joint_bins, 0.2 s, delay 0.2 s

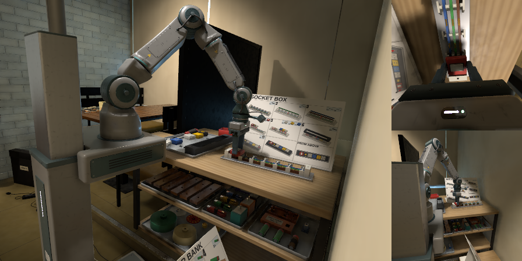R joints 13 40 -30 114 34 35 15, 429 -278 47, 0 0 -100, -99 -15 0, 48. Torso joints 597. Base. Camera -367 -729 323, 74 64 -22, 66 -75 5

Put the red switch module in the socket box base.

127 125 127 129 127 129 129 146 128 128 128 128
